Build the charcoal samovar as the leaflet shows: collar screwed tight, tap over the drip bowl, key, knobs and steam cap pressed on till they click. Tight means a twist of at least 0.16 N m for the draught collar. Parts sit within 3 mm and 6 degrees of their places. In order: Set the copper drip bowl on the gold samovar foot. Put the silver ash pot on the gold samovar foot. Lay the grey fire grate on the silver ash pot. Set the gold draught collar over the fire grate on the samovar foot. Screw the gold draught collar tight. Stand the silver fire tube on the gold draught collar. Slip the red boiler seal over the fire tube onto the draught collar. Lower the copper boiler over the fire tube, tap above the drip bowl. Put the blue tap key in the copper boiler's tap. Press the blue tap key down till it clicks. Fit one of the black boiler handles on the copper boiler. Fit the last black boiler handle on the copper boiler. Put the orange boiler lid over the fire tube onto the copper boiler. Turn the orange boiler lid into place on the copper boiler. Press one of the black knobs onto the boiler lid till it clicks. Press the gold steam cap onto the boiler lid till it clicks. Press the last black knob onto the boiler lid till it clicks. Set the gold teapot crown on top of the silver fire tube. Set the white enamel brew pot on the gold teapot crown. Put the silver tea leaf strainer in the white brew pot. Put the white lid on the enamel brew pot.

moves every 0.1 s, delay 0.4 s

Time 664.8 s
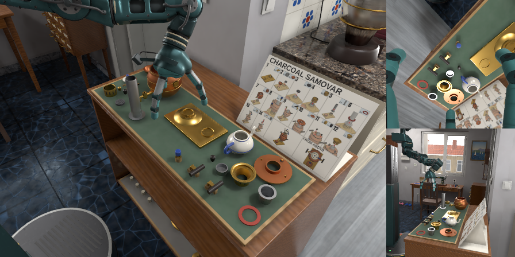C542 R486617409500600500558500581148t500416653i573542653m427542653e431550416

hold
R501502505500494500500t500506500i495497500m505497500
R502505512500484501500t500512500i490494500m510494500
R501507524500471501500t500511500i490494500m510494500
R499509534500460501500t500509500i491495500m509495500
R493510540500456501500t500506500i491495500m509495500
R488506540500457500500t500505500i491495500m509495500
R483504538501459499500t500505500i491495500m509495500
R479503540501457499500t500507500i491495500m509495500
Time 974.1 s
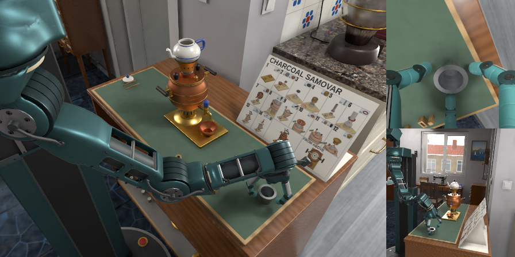C542 R557681376500600500465500406067t500458653i536521652m464521652e486636352

Rt500506500i496498500m504498500
Rt500506500i496498500m504498500
Rt500506500i496498500m504498500
Rt500506499i496498500m504498500
Rt500502499i498499500m501499500
Rt500505498i494497498m506497498
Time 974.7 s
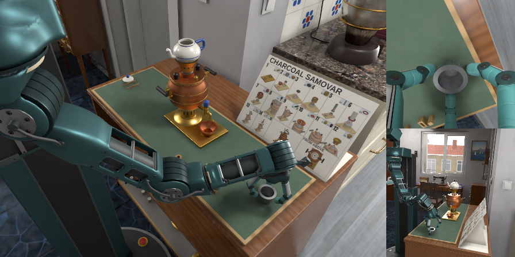C542 R557681376500600500465500406057t500464653i532519652m468519652e486636352

R500500500t500508498i489494497m510494497
Rt500509497i488493496m512493496
hold
hold
R500495500
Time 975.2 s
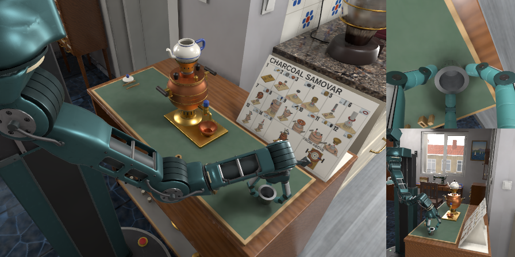C542 R556681376500600500465500406052t500468652i531518652m469518652e486636352

R500488500
R500484500
R500484500
R500488500
hold
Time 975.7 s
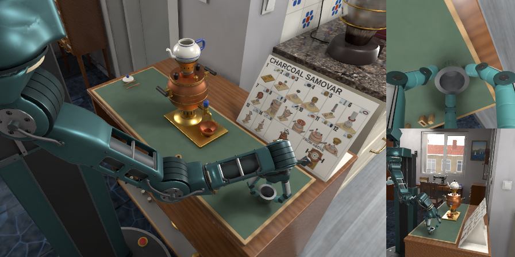C542 R557679376500600500465500406051t500469652i530517652m470517652e486636352

hold
R500500500
hold
R501493500
R504481500500501500500
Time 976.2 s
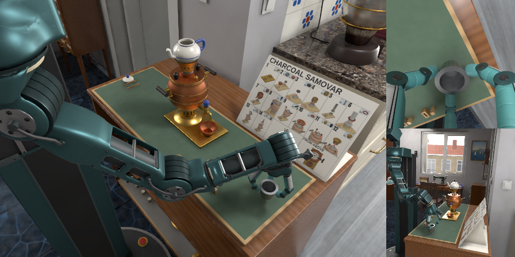C542 R556674376501600500465500406051t500469652i530517652m470517652e487634353

R508465500500502500500
R511450500500503500500
R513439499500504500500t500507498i488495496m512495496
R513435499500504500500i488495496m512495496
R513435500500504501500i488495496m512495496
R514436500500504501500i488495497m512495497
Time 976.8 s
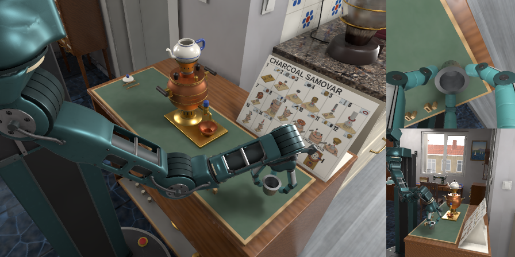C542 R558666376501600500464500407051t500469652i530517652m470517652e490631353

R514435500500504500500i488495497m512495497
R514435499500504500500i488495496m512495497
R513435499500503500500i488495496m512495496
R513436500500503500500i488495496m512495496
R513439500500504499500i488495496m512495496
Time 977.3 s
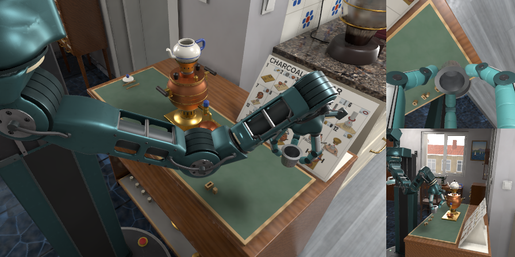C542 R566632376500600500457500410051t500469652i530517652m470517652e503611354

R512445500500504499500i488495496m512495496
R509457500i488495496m512495496
R506470500500501499500i488495496m512495496
R503484499500501499500i488495496m512495496
R502494499i488495496m512496496
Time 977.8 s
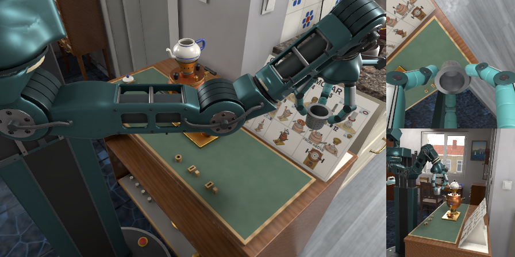C542 R573597376500600500451500413051t500469652i530517652m470517652e512580355

R501499500i488495497m512496497
Ri488495497m512496497
Ri488496497m512496497
Ri487496496m512496496 B498500500
Ri487496496m512496496 B493500500
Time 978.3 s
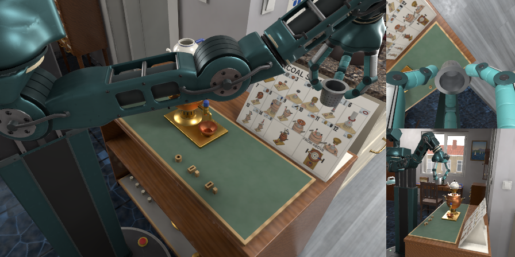C542 R576583376501600500448500414051t500469652i530517652m470517652e511562355

Ri487496496m512496496 B485500500
Ri487496496m512496497 B476500500
Ri487496496m512496497 B468500500
Ri487496496m512496497 B462500501
Ri487496496m513496496 B454500500
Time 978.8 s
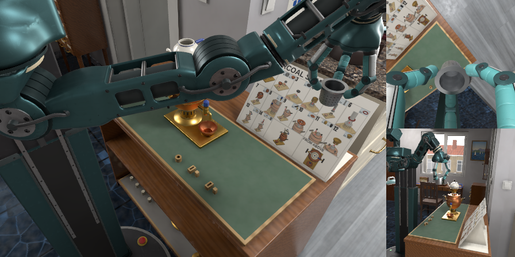C542 R575584377501600500448501414051t500469652i530517652m470517652e510562356

Ri487496496m513496496 B447500500
Ri487496496m513496496 B441500500
Ri487496496m513496496 B437500500
Ri487496496m513496496 B432500500
Ri487496496m513496496 B430500500
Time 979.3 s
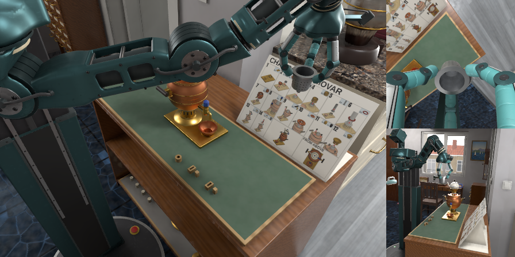C542 R562583393501600500448501414051t500469652i530517652m470517652e499562370

Ri487496496m513496496 B429500500
Ri487496496m513496496 B430500500
Ri487496496m513496496 B430500500
Ri487496496m513496496 B430500500
Ri487496496m513496496 B431500500
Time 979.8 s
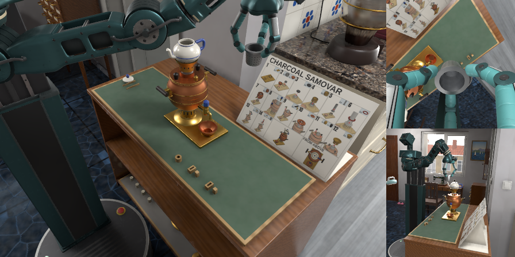C542 R538583421501600500448500414051t500469652i530517652m470517652e477561395

Ri487496496m513496496 B435500500
Ri487496496m513496496 B440500500
Ri487496496m513496496 B445500500
R501500499500500501500i487496496m513496496 B450500500
Rt500506498i487496496m513496496 B457500500
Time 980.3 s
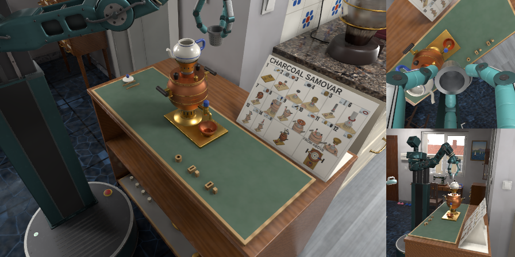C542 R514582451502600500449500414050t500469652i530517652m470517652e453562426

Ri487496496m513496496 B464500500
R501501497i487496496m513496496 B472500500
Ri487496496m513496496 B479500500
Ri487496496m513496496 B488500500
Ri487496496m513496496
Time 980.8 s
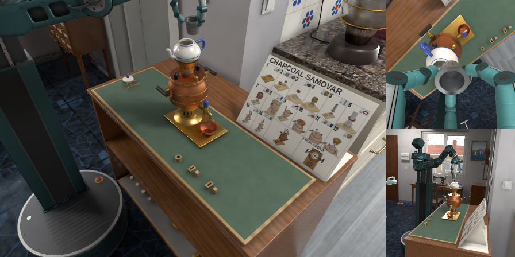C542 R498583471500600500448500414051t500468652i530517652m470517652e435561448

Ri487496496m513496496
Ri487496496m513496496
Ri487496496m513496496
Ri487496496m513496496
Ri487496496m513496497
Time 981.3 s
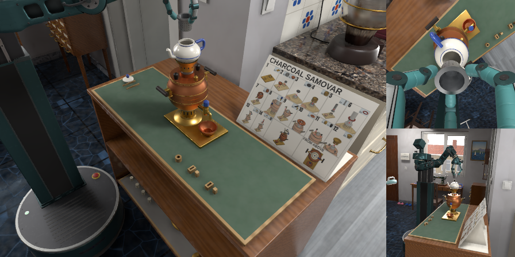C542 R493583477500600500448500414051t500468652i530517652m470517652e429561455

Ri487496496m513496497
Ri487496496m513496497
Ri487496496m513496496
Ri487496496m513496496
R500502500i487496496m513496496
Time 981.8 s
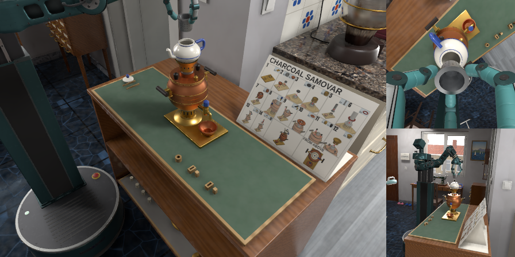C542 R493583476500600500448500414051t500468652i530517652m470517652e429561455

R500511501499500501500i487496496m513496496
R501518501498500501500i487496496m513496496
R502518501498500501500i487496496m513496496
R501513501498500501500i487496496m513496496
R500507500i487496496m513496496
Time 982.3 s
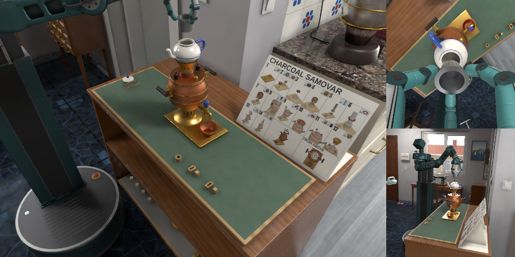C542 R493584476500600500448500414051t500468652i530517652m470517652e429561455

Ri487496496m513496496
Ri487496496m513496496
Ri487496496m513496496
R500503500i487496496m513496496
R500513501i487496496m513496496
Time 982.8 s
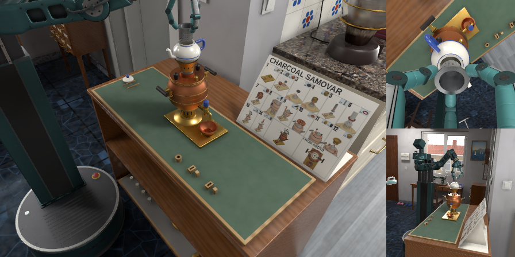C542 R494591476498600497448496414051t500468652i530517652m470517652e429566456

R500521501i487497496m513496496
R500522501i487497496m513496496
R500517500i487496496m513496496
R500509500i486496496m513496496
Ri487496496m513496496
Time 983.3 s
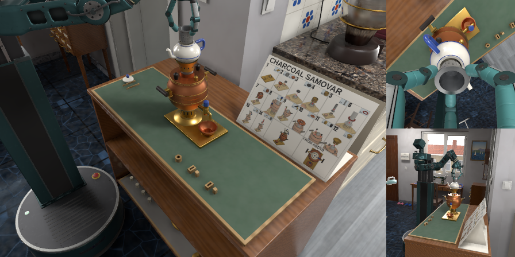C542 R494595476498600497448496414051t500468652i530517652m470517652e429569456

R499500500t500506499i487496496m513497497
Ri487497496m513496496
Ri486496496m513496496
R500501500i486496496m513496496
R500504500i487497496m513496496
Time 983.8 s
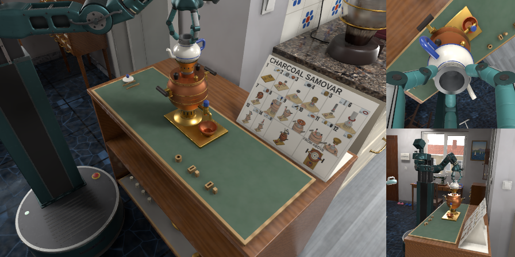C542 R494600477498600497448496414051t500468652i530517652m470517652e429576456

R499507500i487497496m513496496
R499507500i487497496m513496496
R500506500i487497496m513496496
Ri487497496m513496496
Ri487497496m513496496
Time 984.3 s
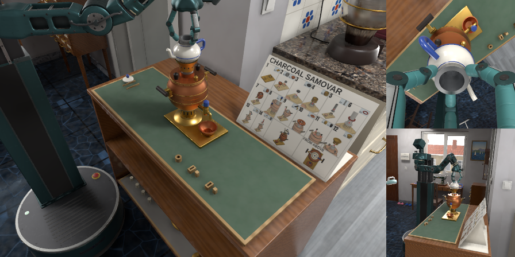C542 R494602477498600497448496414051t500468653i530517652m470517652e429577456

Ri487497497m512497497
Ri487497497m513497497
Rt500504499i491498498m508498498
Rt500501500i498499500m502499500
Rt500499500i501500500m499500500
Rt500498500i501501500m499501500
Rt500498500i501501500m499501500
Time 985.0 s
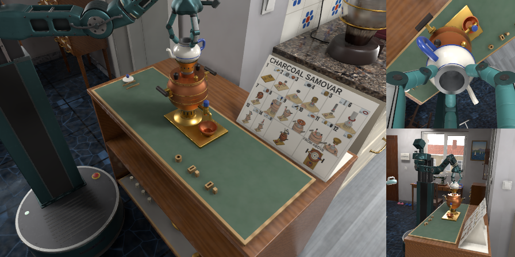C542 R494604477498600497448496414051t500468653i530517652m470517652e429579456

Rt500497500i502501500m498501500
Rt500493500i504502500m496502500
Ri504502500m496502500
Ri502501500m498501500
hold
R500498500
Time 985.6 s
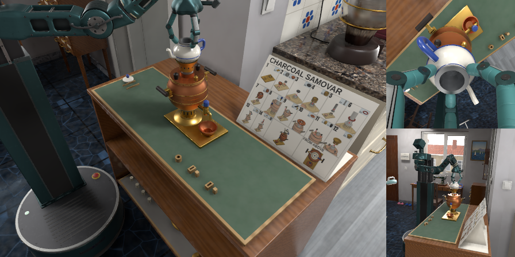C542 R494604477498600497448496414056t500465653i532519652m468519652e429579456

R500490500
R500485500
R499489500
hold
hold
